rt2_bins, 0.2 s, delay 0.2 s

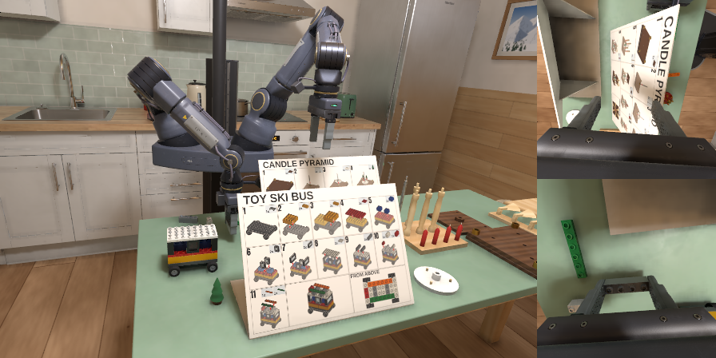R 400 94 804, 1 0 -100, 96 29 1, 63. L 432 340 1100, 0 0 -100, -97 -25 0, 78. Base. Camera 1308 158 1298, -94 5 -34, 3 100 6

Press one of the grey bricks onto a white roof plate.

0 128 127 143 128 128 128 132 128 127 128 127 128 128 75 128 128 128
